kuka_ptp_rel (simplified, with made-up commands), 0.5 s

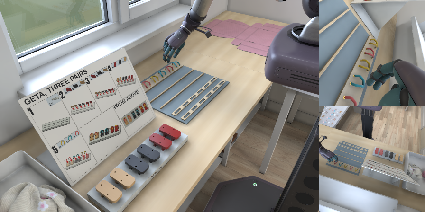R joints 16 83 -29 61 -94 -70 16, 617 -183 95, 33 -2 -94, 16 99 3, 45, tips 15 17 125, 24 76 125, 6 77 125, -10 41 66, -22 39 60. Torso joints 864. Base. Camera 58 839 703, 41 -67 -61, -85 -52 0

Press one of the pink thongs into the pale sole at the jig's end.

PTP_REL {A1 1.58, A2 4.84, A3 0.27, A4 -5.81, A5 -0.23, A6 -0.34, A7 -0.34}
GRIP(44.5)
